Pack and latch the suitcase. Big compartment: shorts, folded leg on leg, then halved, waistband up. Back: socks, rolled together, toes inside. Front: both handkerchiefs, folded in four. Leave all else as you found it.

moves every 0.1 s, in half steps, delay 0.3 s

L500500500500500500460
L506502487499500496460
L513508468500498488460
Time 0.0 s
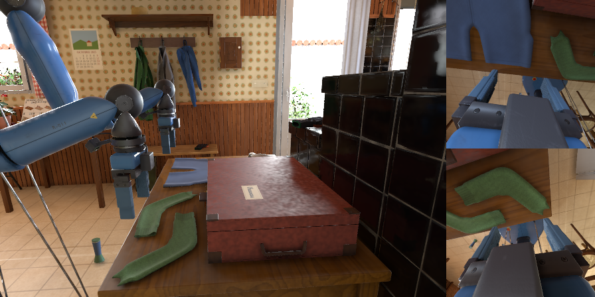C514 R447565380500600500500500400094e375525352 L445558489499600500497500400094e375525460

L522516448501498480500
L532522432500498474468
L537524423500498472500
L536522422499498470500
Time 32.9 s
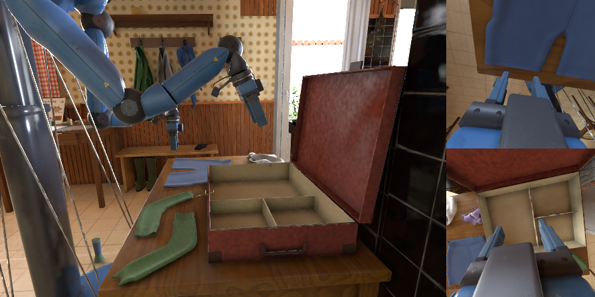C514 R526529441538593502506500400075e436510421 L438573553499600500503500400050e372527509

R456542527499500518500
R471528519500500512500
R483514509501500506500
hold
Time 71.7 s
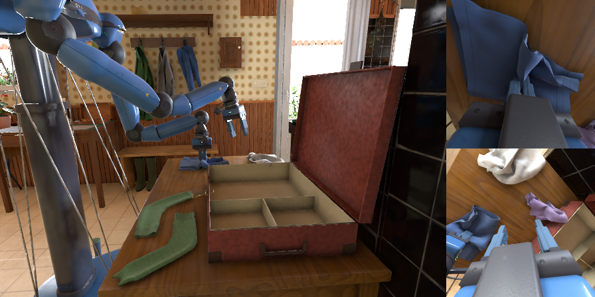C514 R519554529526597502578480440060e441514480 L473594552499600499600501504008e395550545

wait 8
L500504500
hold
L500506500
hold
hold
hold
hold
R500498500 L500502500
R500488500e500486500 L500492500e500486500
R500472500e500470500 L502476500e500470500
R500458500e500458500 L500462500e500460500
R498450500e500456502 L498450500e502458500
R500448500e502456502 L498446500e502458500
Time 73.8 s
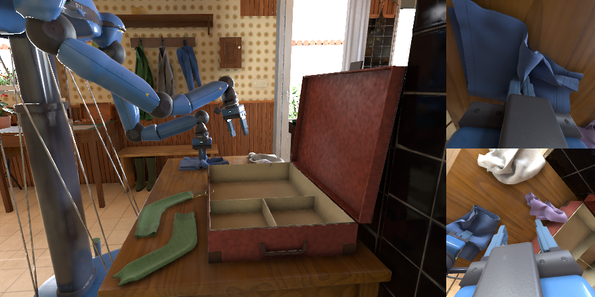C514 R519553529525597502578481440060e441513480 L473593552499600499600501504008e394549544

R500454500e500458500 L500452500e502460500
R500460500e500460500 L502460500e502460500
R500462500e500460500 L502460500e500460500
R500462500e500460500 L500460500e500460500
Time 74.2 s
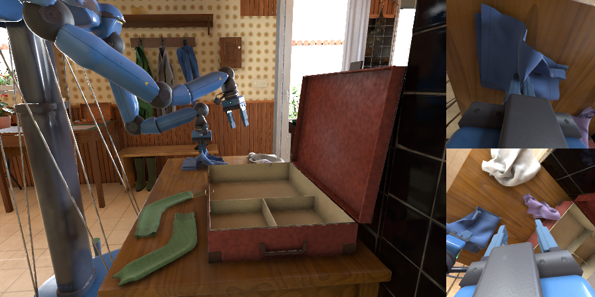C514 R519543529526597502578480440060e441504481 L473583552499600499600501504008e395540545

R500462500e500462500 L498462498e500460500
R498460500e500462500 L498462498e500460500
R498458498e500460500 L500458500e500460500
R500460500e500460500 L500458500e500458500
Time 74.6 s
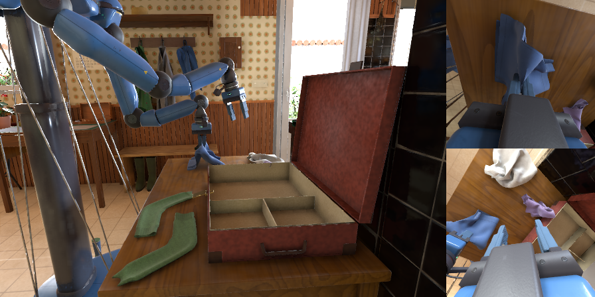C514 R519534529525597502578481440060e441495481 L473574552499600499600501504008e395531545

R500466500e500460500 L500464500e500460500
R500476500e498466498 L500476500e498462500
R500488498 L500488500
hold
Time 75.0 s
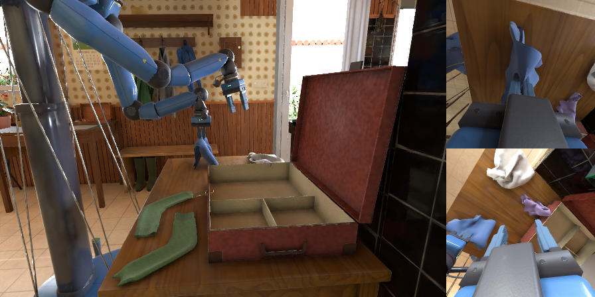C514 R519525529525597502578480440060e441486481 L473565552499600499600501504008e395522545

R500500500
hold
hold
hold
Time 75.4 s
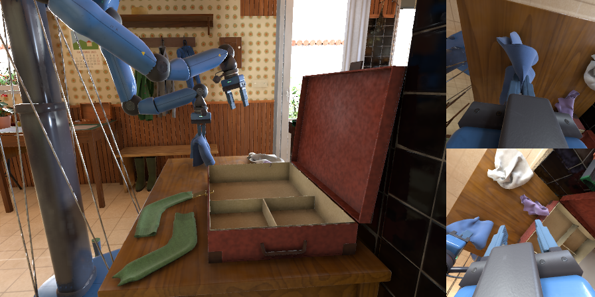C514 R519522529525597502578481440060e441482480 L473562552499600499600501504008e394518545

hold
hold
hold
hold
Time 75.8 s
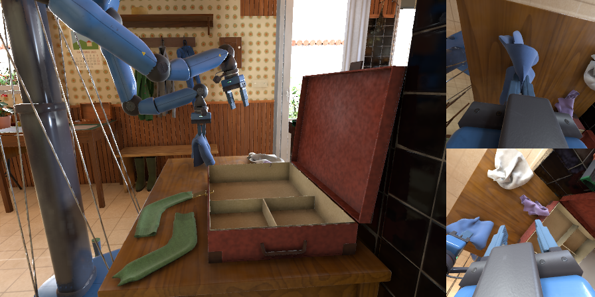C514 R519522529525597502578481440060e441482480 L473562552499600499600501504008e394518545

hold
hold
hold
hold
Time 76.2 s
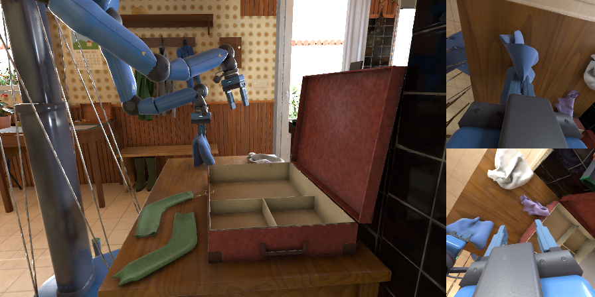C514 R519522529525597502578481440060e441482480 L473562552499600499600501504008e394518545

hold
hold
hold
hold
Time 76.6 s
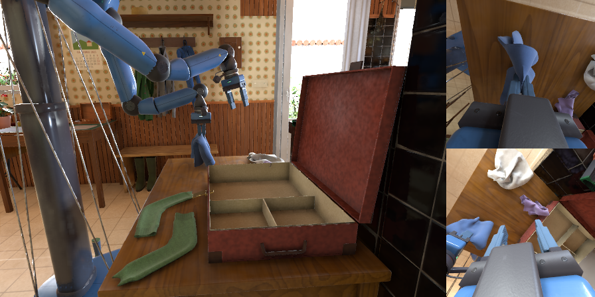C514 R519522529525597502578480440060e441482480 L473562552499600499600501504008e394518545

hold
R489504481502506500480 L502494498
R478510461502510500500 L505488495500500498500
R471516442504514499500 L507482491499500496500
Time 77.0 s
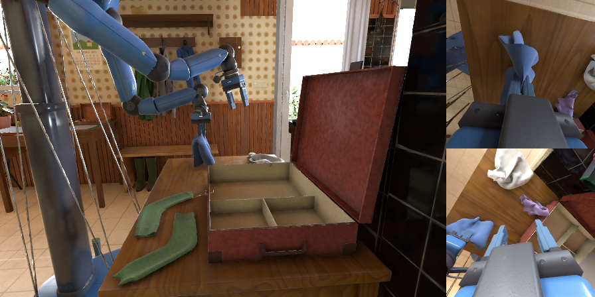C514 R519522529525597502578481440060e441482480 L473562552499600499600501504008e394518545

R465520433504518499500 L508478489501500494500
R461522429504520501500 L511476490501500494500
R462520427506520501500 L509478491499500496500
R462520427506520501500 L511478490499500496500
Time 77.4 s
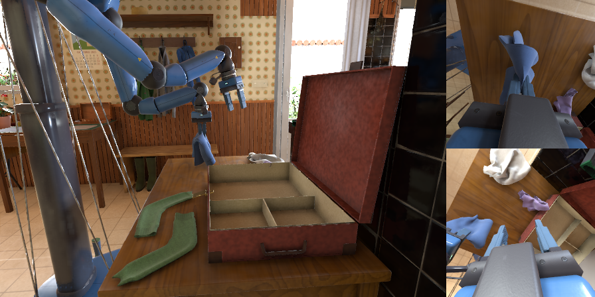C514 R515524521526597502573481435059e437490475 L474560551501600499600499504008e395518544

R463522429504520501500 L511478492501500494500
R463522431504520501500 L511478492
R463522429504520501500 L509480491499500496500
R463522429504520499500 L509478491499500494500
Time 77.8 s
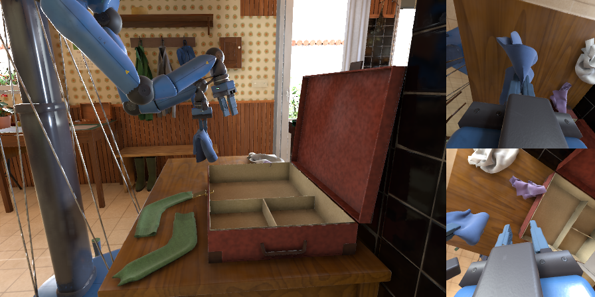C514 R507529505526597502563485423040e428502464 L476555549505600499600495504008e396517544

R463522429504520499500 L509478491501500494500
R465522429504520501500 L509478491501500494500
R465520429504520501500 L509478491
R463520429504520501500 L511478490499500496500
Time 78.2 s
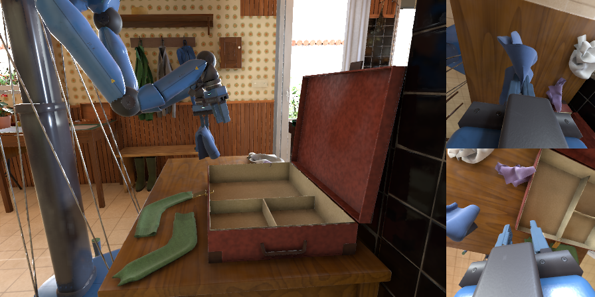C514 R499534489526596502550488414040e419510454 L478551547509600499600491504008e397517544

R463522429504520501500 L511478492499500494500
R463522429504520499500 L509478493501500494500
R463522429504520499500 L509478491501500496500
R465522429506520499500 L511478490499500496500
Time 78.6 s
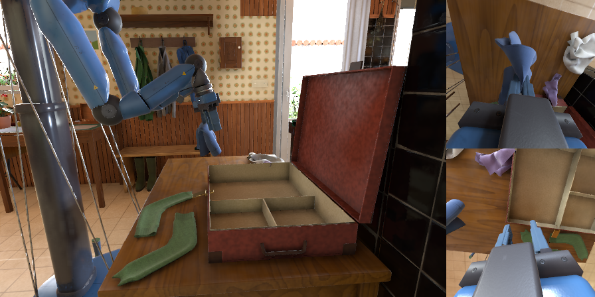C514 R491538473526597502536492407040e408515446 L481546545512599500599488504008e398517543

R465522429506520501500 L511476490499500494500
R463522429504520501500 L511476490501500494500
R463522433504520499500 L509478493501500496500
R469518446502516500500 L507484495499500496500
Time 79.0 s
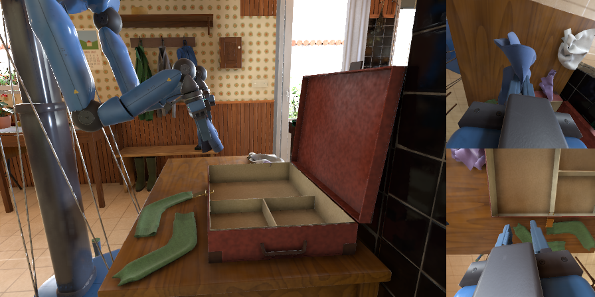C514 R483543457527596502522496403040e396518439 L483541543516599500599484504008e400517543

R480510463502510500500 L506490497
R491506481 L502494498
R497502494
hold
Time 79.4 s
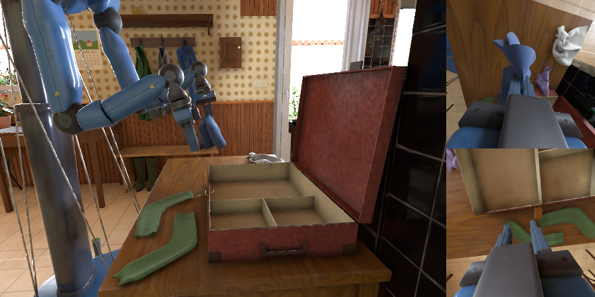C514 R476548443527596502508500400040e385519436 L485537541520598500598480504008e402516542

hold
hold
hold
hold
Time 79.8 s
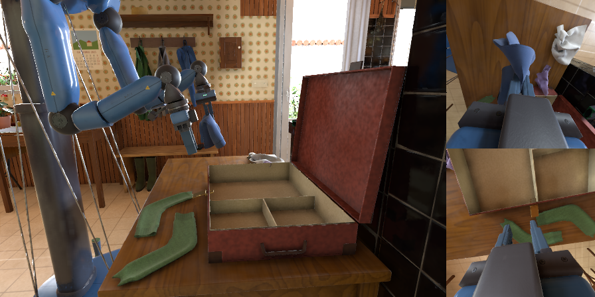C514 R475549440527596502506500400040e384519435 L485536541520598500598480504008e402516542

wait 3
B500496500
L500498500 B500486500
B500472500
B500461500
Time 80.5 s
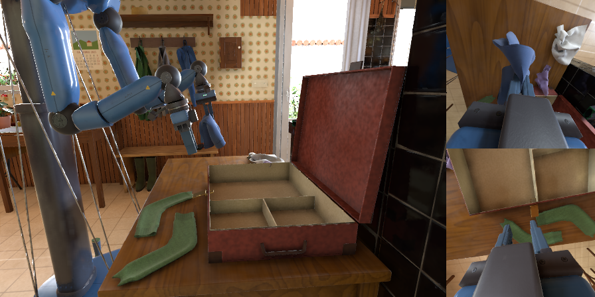C514 R474549440526596502506500400040e384519435 L485536541520598500598480504008e402516542

B500454500
B500453500
B500457500
B500466501
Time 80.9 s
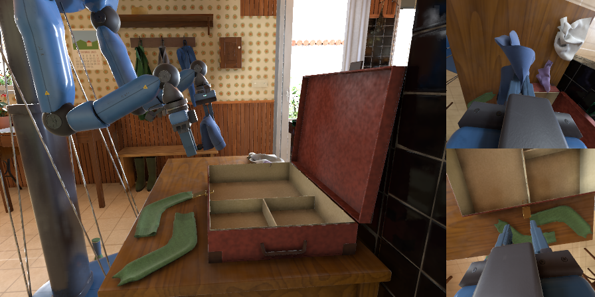C514 R475548431527596501506499400040e384519425 L486537532520598499598480504008e403516532

L500502510500500498500 B500479501
hold
hold
L499500508
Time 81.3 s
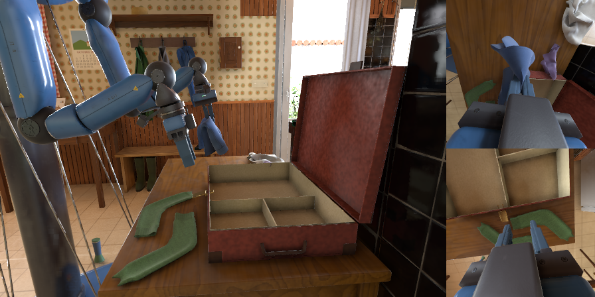C514 R476549410526596502506501400040e385519406 L487536510520598501598480504008e404516513

hold
hold
hold
hold
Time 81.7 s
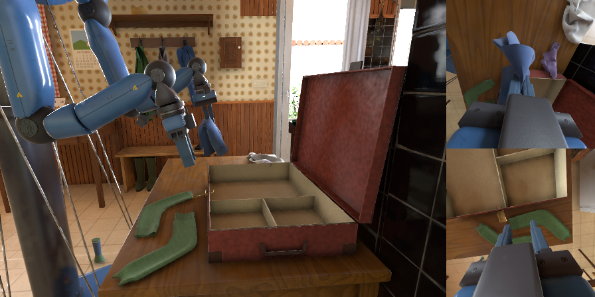C514 R476549410527596502506500400040e385519404 L487536511521598500598479504008e403516511

hold
hold
hold
hold
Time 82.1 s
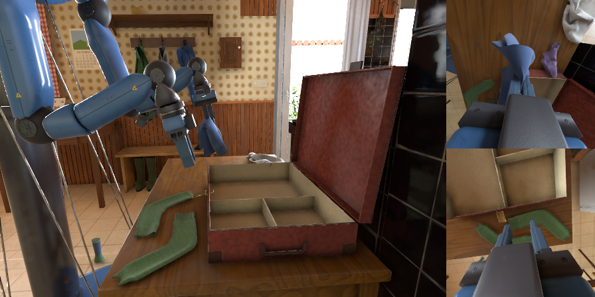C514 R476549409526596502506500400040e385519404 L487536509521598501598479504008e403516511

hold
R492504489 L511498482500500498500
R484508478500500502500 L523498466499500496500
R479510469501500504500 L533498452501500496500
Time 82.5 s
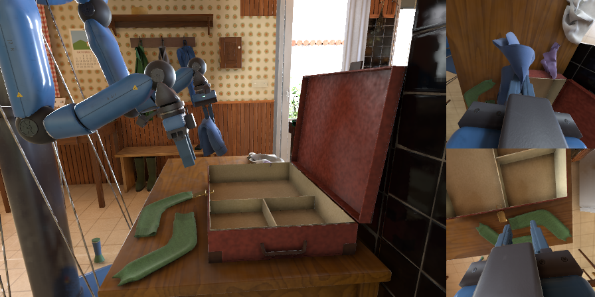C514 R476549410527596502506500400040e385519404 L487536510521598500598479504008e403516511

R474512465499500504500 L540500441501500494500
R472514462499500504500 L543498437499500492500
R472514460499500504500 L541498437499500494500
R474514460 L541498435499500494500
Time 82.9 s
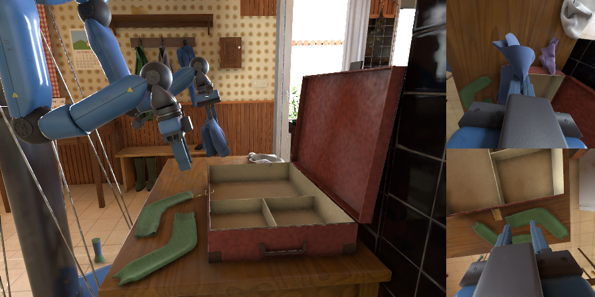C514 R473550405525597502506500400040e383519404 L491536504522597501597477504008e406515509

R472514462499500504500 L541498435499500492500
R472514462 L541498437501500492500
R472514462499502504500 L541498437501500494500
R474514462499502506500 L541498437499500494500
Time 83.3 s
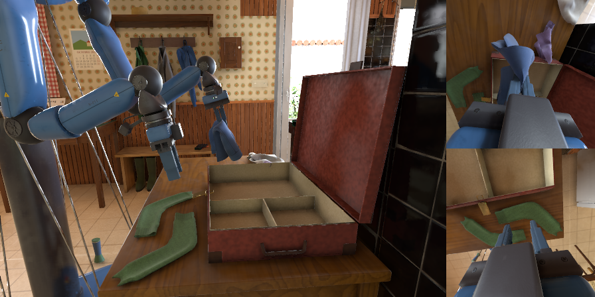C514 R467554396522597501507500400040e378519405 L501536490527596501596473504008e413512504

R474514460 L543498439499502492500
R474518462501500504500 L549506448499502492500
R476522463499500506500 L554516459499500492500
R478524463499500506500 L562522468501500492500
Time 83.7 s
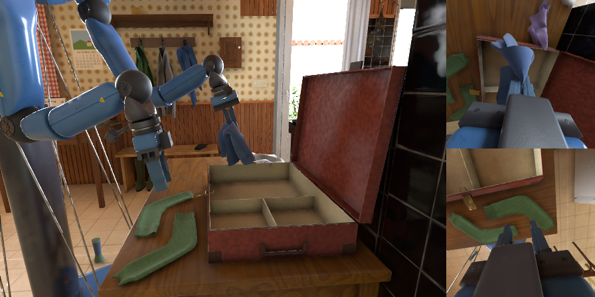C514 R461557388519598501506500400040e375519406 L510536476531595501595469504008e420508498

R478526463499500506500 L565524476501500492500
R476526463 L567524475498500490500
R476526463499500504500 L567524475498500490500
R476526463499500506500 L565524478500500490500
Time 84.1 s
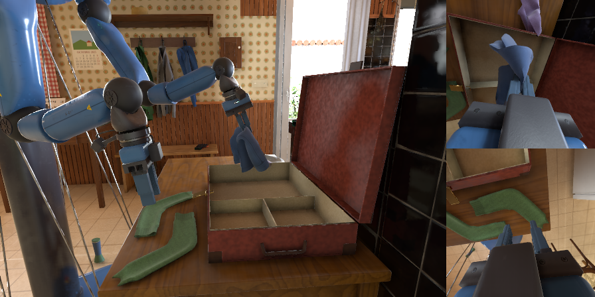C514 R456561379515599501506500400040e374519408 L522540466536593501593464503008e428503493

R478526465499500506500 L563524478501500492500
R482520472499500504500 L550518482499500494500
R487512480 L535512489499500494500
R493506491 L517506495
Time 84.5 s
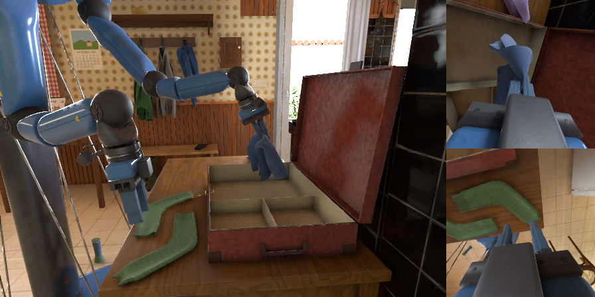C514 R451568371511599501506500400040e375519409 L537546461542591502591458503008e438494489

R498500498500500502500
R498498500
hold
R500500500
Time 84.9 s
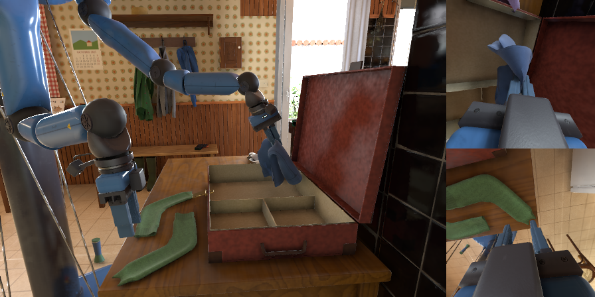C514 R448571366510600500506500400040e375519410 L546549458545589502589455504008e445485485

hold
hold
hold
hold
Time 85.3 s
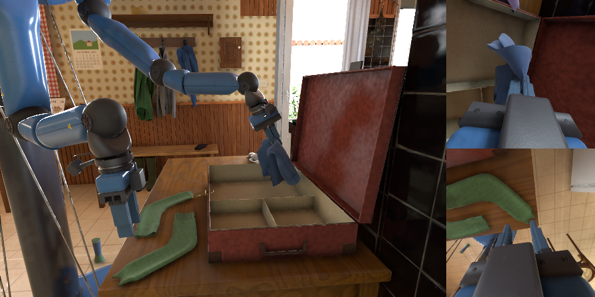C514 R448571366509600501506500400040e376519410 L545549458545589502589455504008e445485485

hold
hold
hold
R500506500 L500504500
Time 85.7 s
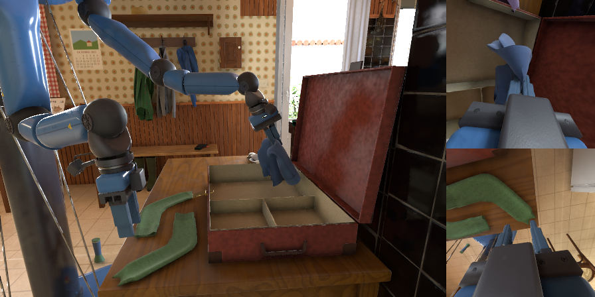C514 R448571366509600501506500400040e376519409 L545549458545589502589455504008e445485486

R500520500e498518500 L500518500e500518500
R498534500e498536500 L500534500e500538500
R498540500e498544500 L500542500e498546500
R500536500e498542500 L502534500e498544500
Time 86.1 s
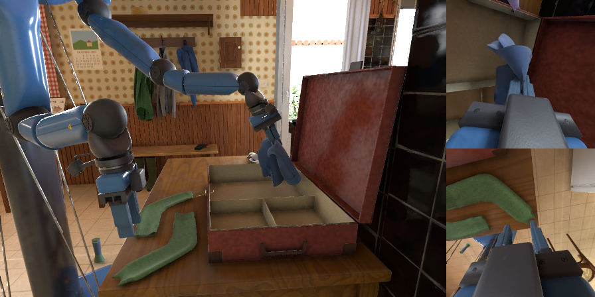C514 R448571366509600501506500400040e376519409 L545549458545589502589455504008e445485485

R500524500e500530500 L500522500e498532500
R500508500
hold
hold
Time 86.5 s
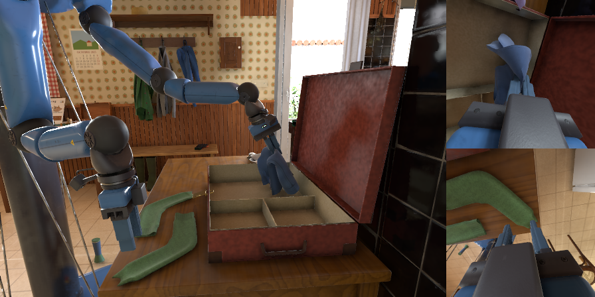C514 R448580366509600501506500400040e376527410 L545558458545589502589455504008e445494486

hold
hold
hold
hold
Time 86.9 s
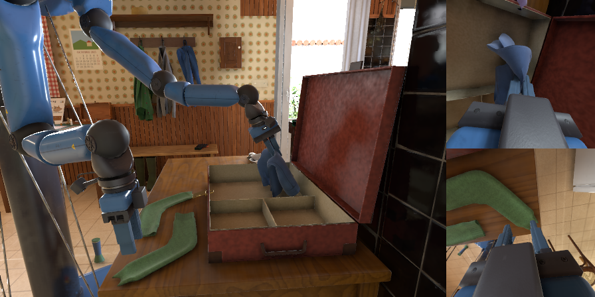C514 R448581366509600501506500400040e376529409 L545559458545589502589455504008e445495486

L510502500500500498500
L521504503501500494500
L533504503501500492500
L535508503501500492500
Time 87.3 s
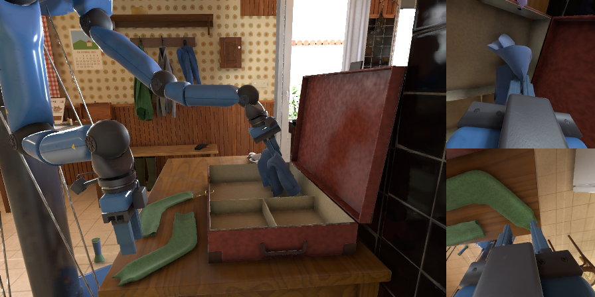C514 R448581366509600501506500400040e376529409 L545559458545589502589455504008e445495486

L516516502
L490526500499500496500
L473524498499500496500
L467518499499502496500
